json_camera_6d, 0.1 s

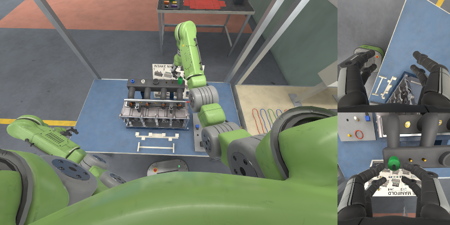R 76 -237 754, 1 45 89, -100 -3 2, 38, tips 19 -27 146, 18 27 147, -18 26 147, -18 -26 146. L -555 169 694, 0 45 89, -32 -85 43, 84, tips 18 50 146, 18 -50 147, -18 -50 147, -18 50 147. Base. Camera 934, 0 -45 -89
{"right": {"position": [0.076, -0.237, 0.754], "rotation": [-0.039, 0.892, -0.450, -0.999, -0.032, 0.024], "gripper": 0.038, "thumb": [0.019, -0.027, 0.146], "index": [0.018, 0.027, 0.147], "middle": [-0.018, 0.026, 0.147], "ring": [-0.018, -0.026, 0.146]}, "left": {"position": [-0.555, 0.169, 0.694], "rotation": [-0.946, 0.291, -0.141, -0.323, -0.845, 0.426], "gripper": 0.084, "thumb": [0.018, 0.050, 0.146], "index": [0.018, -0.050, 0.147], "middle": [-0.018, -0.050, 0.147], "ring": [-0.018, 0.050, 0.147]}, "base": [0.000, 0.000, 0.000]}

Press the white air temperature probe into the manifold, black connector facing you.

{"right": {"position": [0.084, -0.242, 0.727], "rotation": [-0.039, 0.896, -0.443, -0.999, -0.032, 0.025], "gripper": 0.031, "thumb": [0.019, -0.023, 0.146], "index": [0.018, 0.022, 0.147], "middle": [-0.018, 0.021, 0.147], "ring": [-0.018, -0.021, 0.146]}, "left": {"position": [-0.554, 0.170, 0.694], "rotation": [-0.946, 0.291, -0.141, -0.323, -0.845, 0.427], "gripper": 0.084, "thumb": [0.018, 0.050, 0.146], "index": [0.018, -0.050, 0.147], "middle": [-0.018, -0.050, 0.147], "ring": [-0.018, 0.050, 0.147]}, "base": [0.000, 0.000, 0.000]}
